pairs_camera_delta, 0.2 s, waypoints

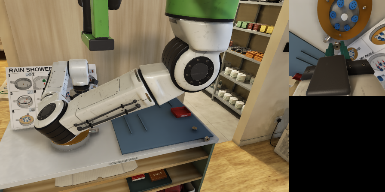R -284 82 887, -6 88 47, -96 -19 22, 24. Base. Camera 1463, 7 -88 -47

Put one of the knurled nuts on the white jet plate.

position x=-17 y=+8 z=-3 rotation rx=+0.2 ry=-1.0 rz=+0.1 grip=-9 | base forward=+0 left=+0 turn_left=+0.0
